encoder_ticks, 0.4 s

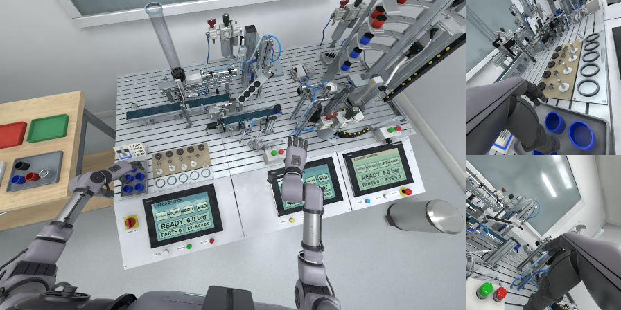R joints -9 6 115 164 35 -167, 523 -217 211, 56 -21 -80, 82 -2 57, 96, tips 15 -12 123, 26 105 124, 5 106 125, -16 106 122, -40 102 103. L joints -16 51 84 83 -40 -48, 369 530 64, 2 -2 -100, -90 43 -3, 71, tips 15 -3 124, 24 -90 126, 5 -90 125, -11 -40 66, -27 -38 60. Torso joints 599. Base. Camera 216 6 886, 36 4 -93, 11 -99 0
1948,2112,3352,3909,2450,142,96,15,-12,123,26,105,124,5,106,125,-16,106,122,-40,102,103,1867,2631,3006,2988,1591,1498,71,15,-3,124,24,-90,126,5,-90,125,-11,-40,66,-27,-38,60,599,0,0,2048

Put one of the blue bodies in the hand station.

1948,2112,3351,3910,2449,143,96,15,-12,123,26,105,124,5,106,125,-16,106,122,-40,102,103,1874,2621,2994,2983,1590,1487,52,15,-14,124,23,-80,126,5,-79,125,-11,-40,66,-27,-38,60,599,0,0,2048
